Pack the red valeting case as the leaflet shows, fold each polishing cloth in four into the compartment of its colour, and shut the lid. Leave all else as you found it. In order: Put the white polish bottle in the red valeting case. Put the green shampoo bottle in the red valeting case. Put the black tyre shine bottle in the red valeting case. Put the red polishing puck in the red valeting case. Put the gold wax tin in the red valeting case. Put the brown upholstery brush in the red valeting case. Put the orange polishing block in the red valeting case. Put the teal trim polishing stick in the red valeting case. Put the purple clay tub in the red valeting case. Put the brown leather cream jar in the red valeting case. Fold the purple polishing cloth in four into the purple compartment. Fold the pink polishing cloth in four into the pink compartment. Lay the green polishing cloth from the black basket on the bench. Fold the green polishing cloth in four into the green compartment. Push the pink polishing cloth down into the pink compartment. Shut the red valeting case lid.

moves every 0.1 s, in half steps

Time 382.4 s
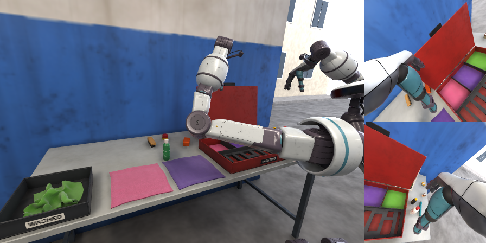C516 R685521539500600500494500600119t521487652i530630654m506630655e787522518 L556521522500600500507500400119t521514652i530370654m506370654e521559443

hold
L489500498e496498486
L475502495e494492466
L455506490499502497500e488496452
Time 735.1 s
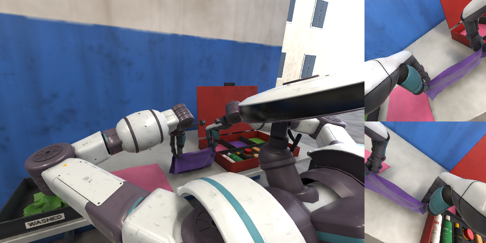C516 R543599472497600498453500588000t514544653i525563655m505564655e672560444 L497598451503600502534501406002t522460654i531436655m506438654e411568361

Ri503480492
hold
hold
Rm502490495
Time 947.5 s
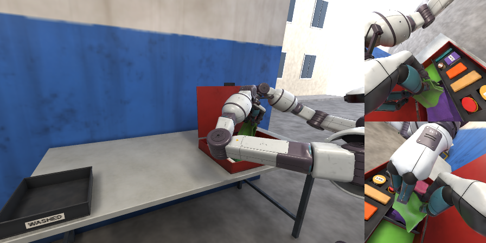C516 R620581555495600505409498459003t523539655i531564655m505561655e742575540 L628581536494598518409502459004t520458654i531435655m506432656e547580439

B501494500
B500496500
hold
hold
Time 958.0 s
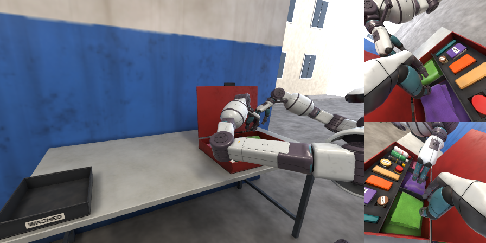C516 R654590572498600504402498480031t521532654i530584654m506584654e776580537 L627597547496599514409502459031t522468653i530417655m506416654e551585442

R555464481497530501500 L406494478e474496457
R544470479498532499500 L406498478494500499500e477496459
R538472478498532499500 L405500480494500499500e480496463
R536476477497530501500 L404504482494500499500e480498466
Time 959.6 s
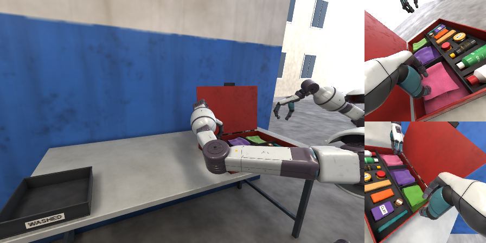C516 R683573550499600501419499558031t521532654i530584654m506584654e808569525 L560609533501600502409502459031t522468653i530417655m506416654e540587420

hold
R500500500498500499500
hold
hold
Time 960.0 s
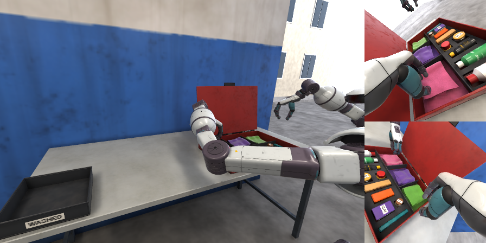C516 R683573550500600500419500559031t521532654i530584654m506584654e807569525 L560609533501600502409501459031t522468653i530417655m506416654e540587420

L505500496501500498500t500504500i500496500m500496500
L510500494500500496500t500507500i500493500m500493500
L516500493502500492500t500510500i500490500m500490500
L520500493504500489500t500511500i500489500m500489500
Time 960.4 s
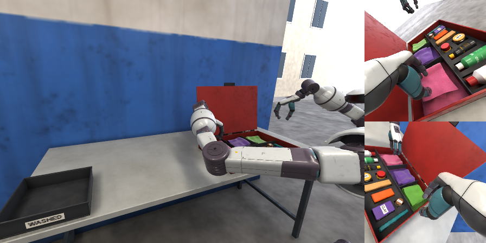C516 R684573550500600500419500558031t521532654i530584654m506584654e807569525 L562609532504600503409505459043t521474653i530410655m506410654e540589418

L520502493504500489500t500512500i500488500m500489500
L521502491505500487500t500512500i500488500m500489500
L517504491503500486500t500512500i500489500m500489500
L511502493503500486500t500512500i500489500m500488500e497510485
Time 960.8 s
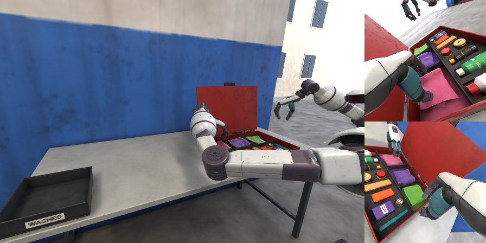C516 R683573550500600500419500558031t521532654i530584654m506584654e807569525 L566609531513599506410514460071t521488653i530396655m506396655e539592415

L507510495504500489500t500512500i500489500m500488500e499510486
L504518498502500492500t500511500i500489500m500488500e501512487
L502528497t500511500i500489500m500489500
L501532498501500498500t500510500i500489500m500489500
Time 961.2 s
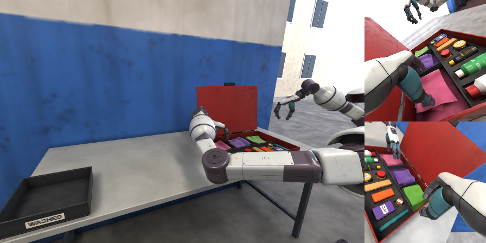C516 R683573550500600500419500558031t521532654i530584654m506584654e808569525 L568613530518598508411520460100t521502653i530382655m506382655e539594413

L498528499t500508500
L498524499
L500518500
L500512500
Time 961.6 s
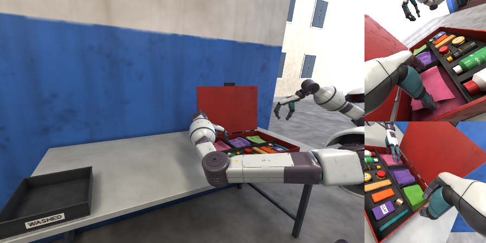C516 R683573550500600500419500558031t521532654i530584654m506584654e808569525 L567618530519598509411521460115t521510653i530374655m506374655e539597411

L500506500
hold
hold
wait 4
L503506502
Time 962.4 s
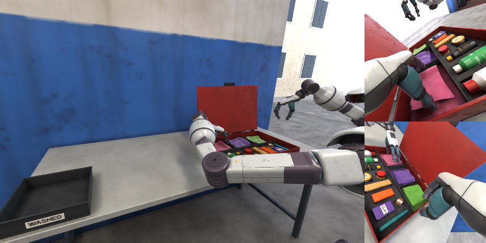C516 R683573550500600500419500558031t521532654i530584654m506584654e808569525 L567619530519598509411521460115t521510653i530374655m506374655e539597411

L505512503
L504518505
L501518503
L501516503
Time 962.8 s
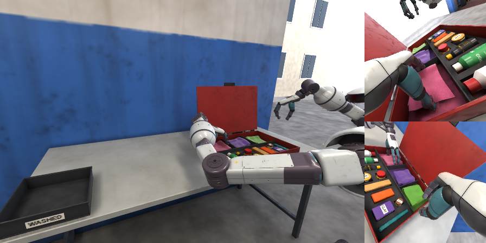C516 R684573550500600500419500558031t521532654i530584654m506584654e808569525 L568622530519598509411521460115t521510653i530374655m506374655e540599411

L500510500
L500508500
hold
hold
L500502500
